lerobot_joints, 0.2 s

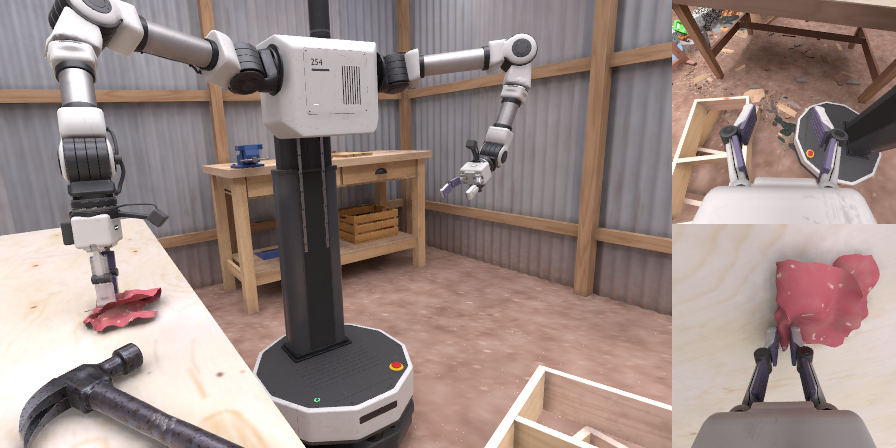R joints 122 65 89 114 28 -74, 416 -630 799, 8 -3 -100, 96 -28 9, 14. L joints 105 51 119 58 -44 -11, 339 253 852, 15 -89 -43, -99 -17 0, 70. Torso joints 702. Camera 1146 -615 1035, -84 49 -22, 51 86 -6
{"right_j1.pos": 122.0, "right_j2.pos": 65.4, "right_j3.pos": 88.5, "right_j4.pos": 113.7, "right_j5.pos": 27.9, "right_j6.pos": -73.8, "right_grip.pos": 14, "left_j1.pos": 104.9, "left_j2.pos": 51.1, "left_j3.pos": 119.0, "left_j4.pos": 58.3, "left_j5.pos": -43.8, "left_j6.pos": -11.2, "left_grip.pos": 73, "t1.pos": 702.4}

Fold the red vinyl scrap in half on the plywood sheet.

{"right_j1.pos": 125.3, "right_j2.pos": 69.6, "right_j3.pos": 92.5, "right_j4.pos": 97.8, "right_j5.pos": 25.2, "right_j6.pos": -58.7, "right_grip.pos": 14, "left_j1.pos": 104.9, "left_j2.pos": 51.1, "left_j3.pos": 119.0, "left_j4.pos": 58.3, "left_j5.pos": -43.8, "left_j6.pos": -11.2, "left_grip.pos": 73, "t1.pos": 702.3}
